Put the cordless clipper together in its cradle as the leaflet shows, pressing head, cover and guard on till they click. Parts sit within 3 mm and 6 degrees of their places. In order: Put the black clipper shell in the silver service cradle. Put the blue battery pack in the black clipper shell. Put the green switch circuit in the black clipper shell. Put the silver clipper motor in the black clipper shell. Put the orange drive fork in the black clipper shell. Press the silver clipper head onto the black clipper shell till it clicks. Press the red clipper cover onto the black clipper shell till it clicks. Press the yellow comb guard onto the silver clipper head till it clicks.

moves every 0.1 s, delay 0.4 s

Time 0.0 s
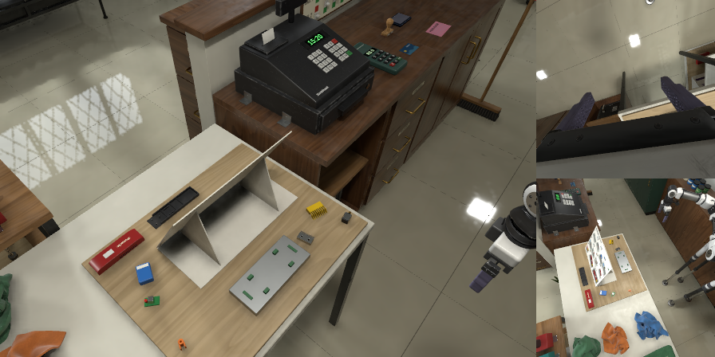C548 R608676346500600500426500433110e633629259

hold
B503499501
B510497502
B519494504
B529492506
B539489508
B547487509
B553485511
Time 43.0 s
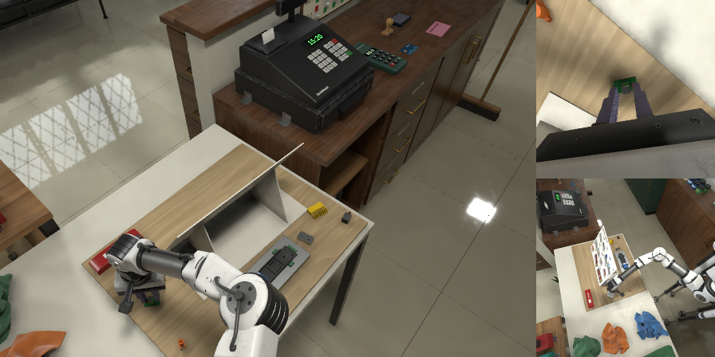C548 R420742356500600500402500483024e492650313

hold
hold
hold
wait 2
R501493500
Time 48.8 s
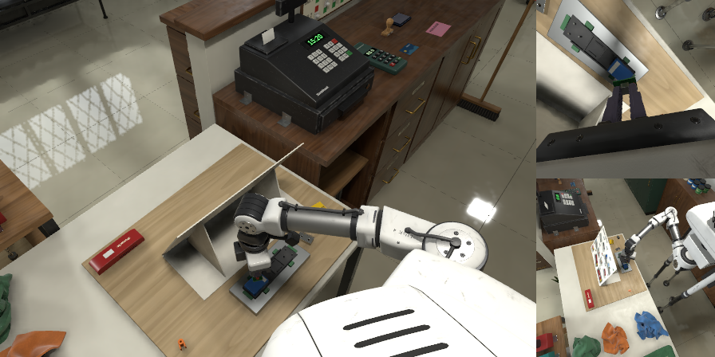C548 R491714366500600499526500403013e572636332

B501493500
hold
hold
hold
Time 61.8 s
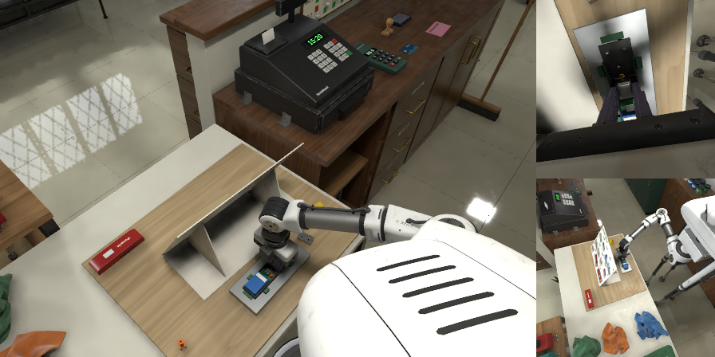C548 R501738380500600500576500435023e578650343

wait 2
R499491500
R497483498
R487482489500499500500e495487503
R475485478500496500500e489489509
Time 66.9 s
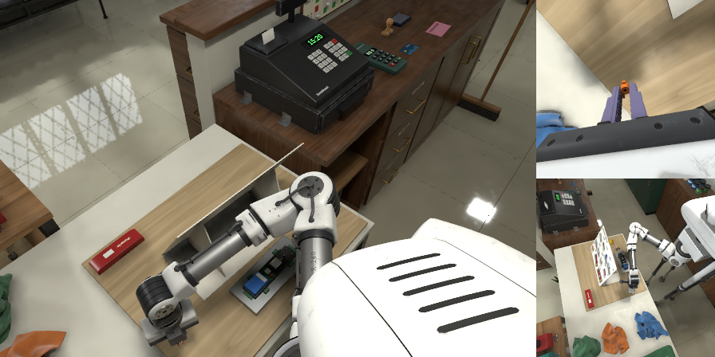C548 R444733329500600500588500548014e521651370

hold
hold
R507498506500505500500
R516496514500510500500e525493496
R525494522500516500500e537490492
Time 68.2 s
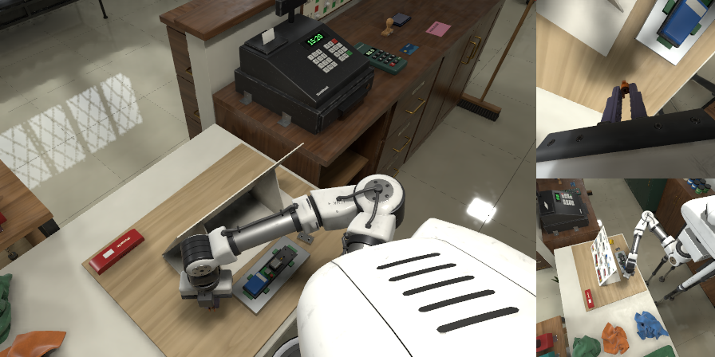C548 R465726348500600500600500500014e549645362

R547504541500529500500e524499476
R541509538500518499500
R534513534
R526515527
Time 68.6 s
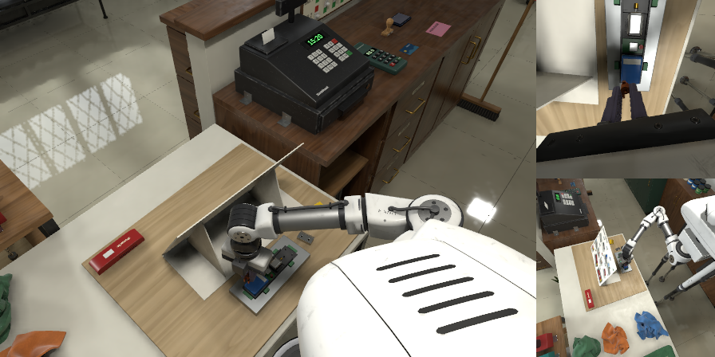C548 R489725369499600500586500448014e574643346

R518513519
R509511510
R503509504
R500505501
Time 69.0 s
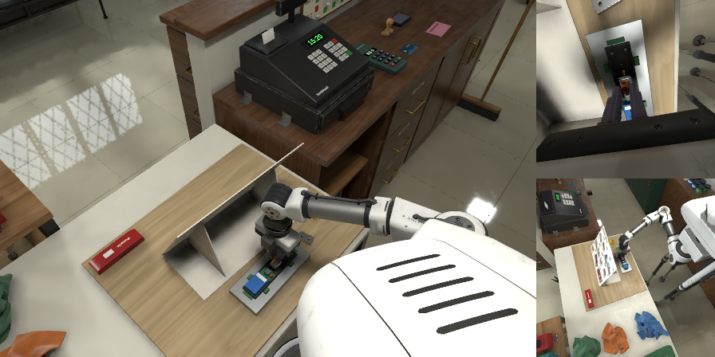C548 R503729383500600499576499435014e579645341

hold
hold
R499504500e498499502
R499508501500501500500
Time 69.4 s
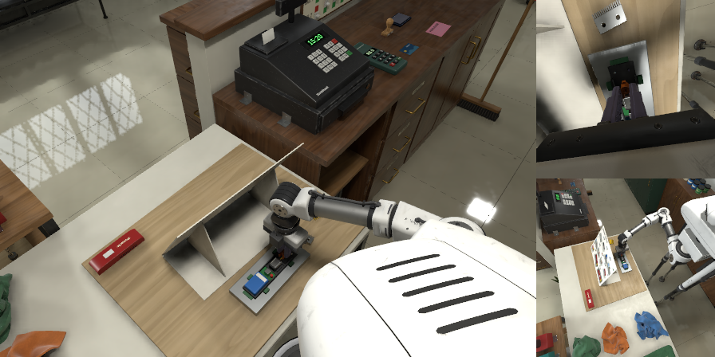C548 R507733387500600500576500435014e580649341

R500510501
R500510500
R500506500
hold
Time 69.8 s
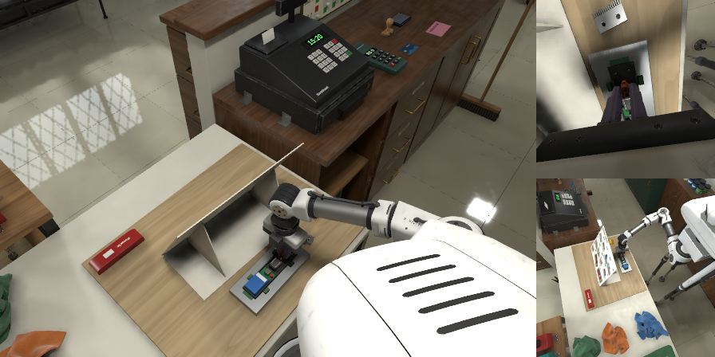C548 R506735387500600500576499435014e580649341

hold
R500500500500500500515
R500500500500500500513
hold
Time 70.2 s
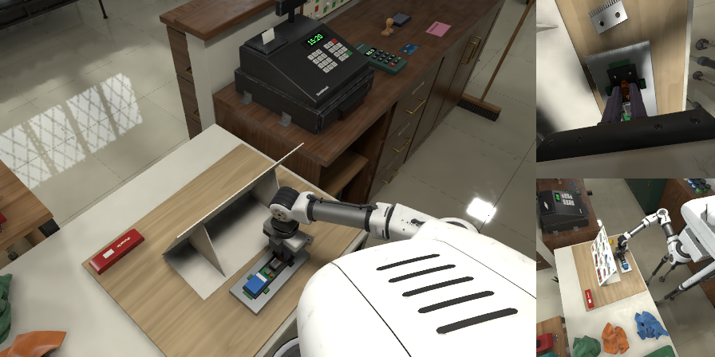C548 R506738387500600500576500435014e579651342

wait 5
R501491501
R504483505500499500500
R514484515500496500500
R524491526500492500535e504496495
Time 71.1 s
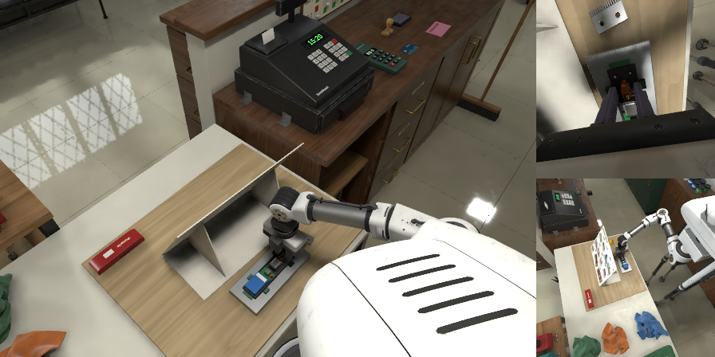C548 R506738387500600500576500435027e579651342

R530501532500489500500e503502497
R531509533500488500500e502508499
R525514527500491500500e500512502
R517515520501495500500e499512503
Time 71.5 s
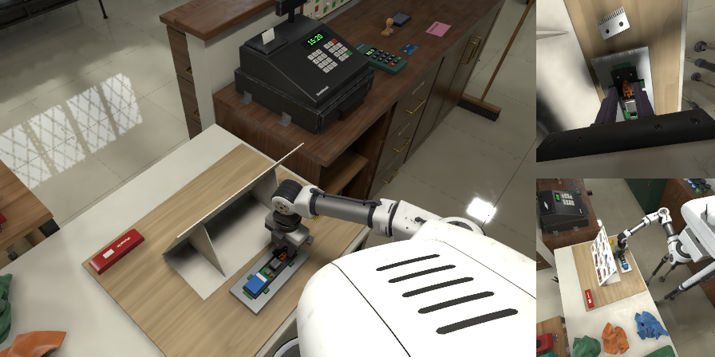C548 R511732392500600500578500438027e580648340

R508513511e499508502
R502510504
R500505500
R500502499500500500500
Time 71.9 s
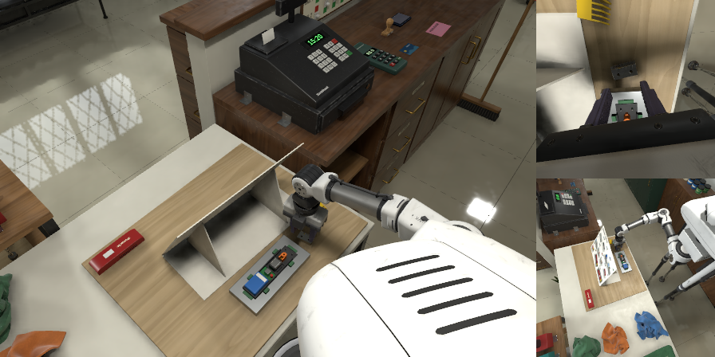C548 R522736404500600499587500450061e580653341

hold
R500500500
hold
R499504500
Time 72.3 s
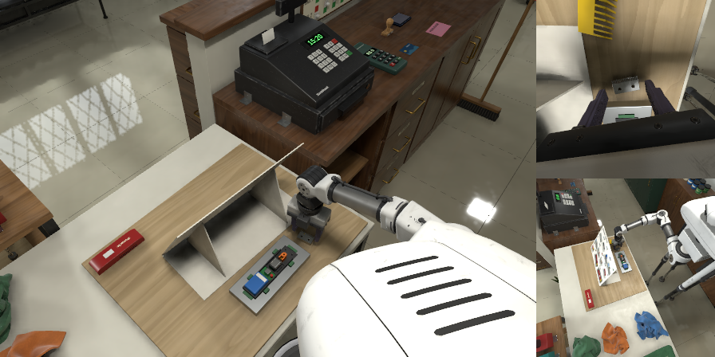C548 R523740406500600500587500451062e580654341

R499508500500501500500
R499511500
R500510499
R500508499
R500505499
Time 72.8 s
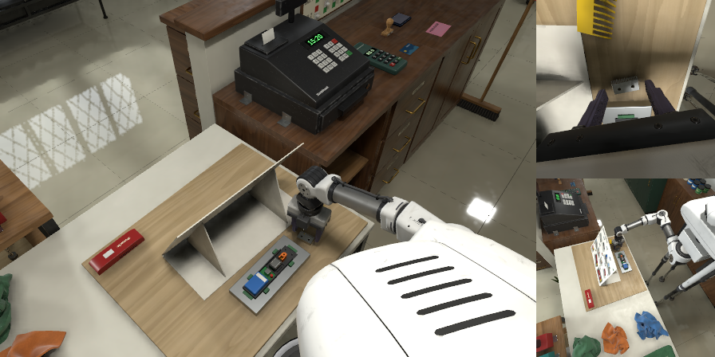C548 R523741406500600500587500451062e580655341

R500503500
hold
hold
R500500500500500500460
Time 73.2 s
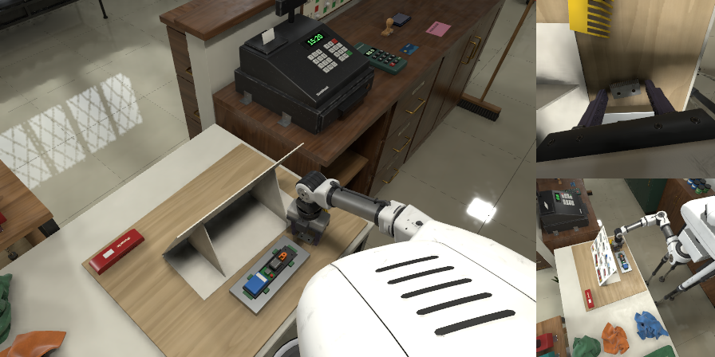C548 R523745406500600500587500450062e580657342

R500500500500500500460
R500500500500500500460
R500500500500500500460
R500500500500500500490
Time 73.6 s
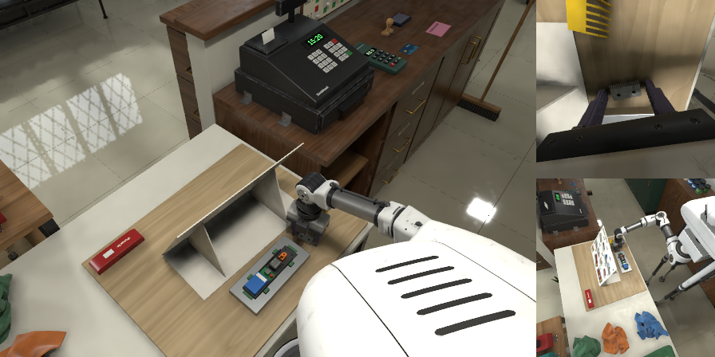C548 R523745406500600500587500450062e580658342

R500500500500500500490
R500500500500500500490
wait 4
R500491499
R499481497e502488497
R493473493500503500500e501481497
R485472488500506500500
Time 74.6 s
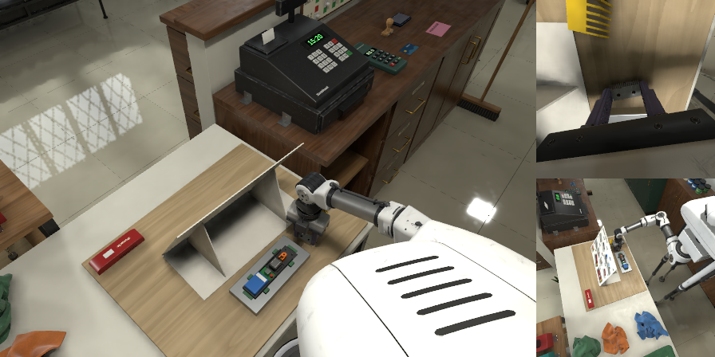C548 R523745406500600500587500450045e580658342

R477478478500509500500
R474486472500511500500
R480499475499509500500e500496500
R487510484499506500500e498501503
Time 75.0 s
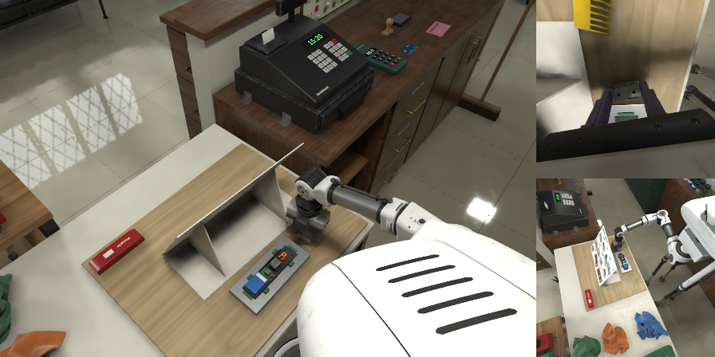C548 R521737404500600500585500448045e580651340

R493513492e498504503
R498510497e500505501
R500504500e499502501
hold
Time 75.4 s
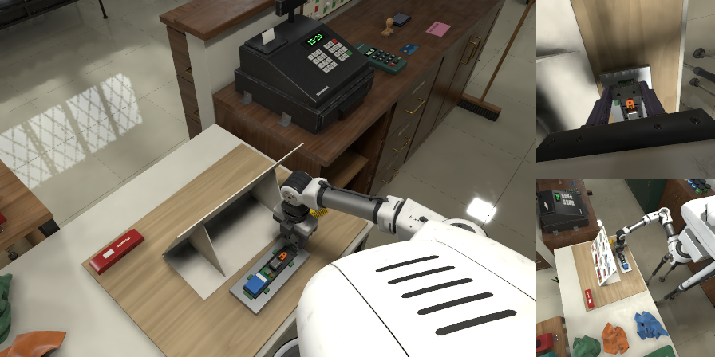C548 R512732394500600500578500437045e581649340

hold
hold
R499502500
R499504499
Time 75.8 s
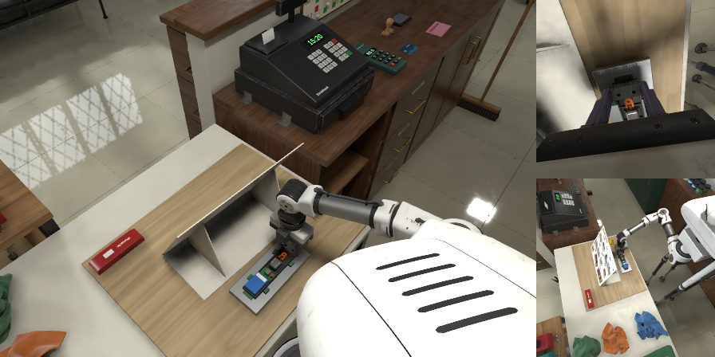C548 R511737392500600500576500435045e580650341

R499503499
hold
R500500500
hold
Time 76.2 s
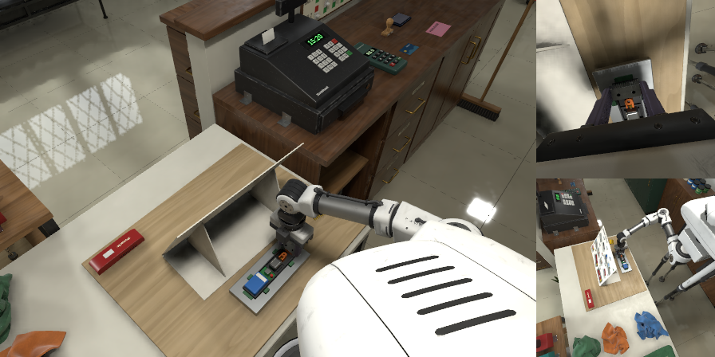C548 R511737392500600500576500436045e580650341

R500501500
R500504500
R501507500
R501507500
R500505500
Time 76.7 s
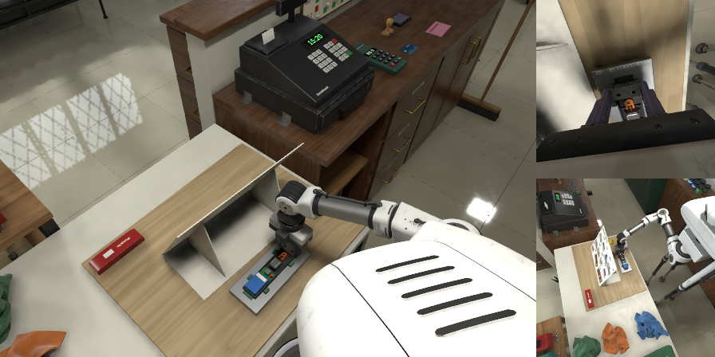C548 R510738392500600500577500436045e580651341

R500505500
hold
hold
R500501500501500499500
